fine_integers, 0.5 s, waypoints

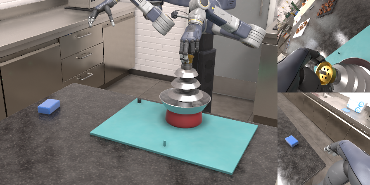R 473 -153 334, 24 34 -91, 82 -57 0, 96, tips 15 -12 123, 21 106 124, 4 106 125, -13 107 122, -28 104 102. L 449 450 297, 1 11 -99, -90 -43 -6, 44, tips 16 -17 124, 24 -78 125, 6 -75 125, -10 -43 56, -22 -42 51. Base. Camera 1535 1495 776, -57 -72 -39, -78 62 0
47289,-15261,33434,-25581,-13437,-5586,9600,1496,-1197,12309,2111,10564,12424,396,10618,12530,-1254,10668,12163,-2815,10435,10223,44891,44986,29678,-25695,16202,764,4427,1580,-1734,12423,2411,-7828,12541,594,-7494,12520,-961,-4277,5598,-2169,-4162,5105,0,0,0

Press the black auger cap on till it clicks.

47291,-15255,33445,-25579,-13437,-5588,9600,1493,-1192,12310,2113,10562,12425,394,10616,12531,-1256,10666,12164,-2816,10434,10224,44898,44950,29796,-25686,16195,756,6506,1465,-604,12434,2412,-8684,12543,595,-8756,12521,-959,-4071,6369,-2128,-3993,5698,6,3,1
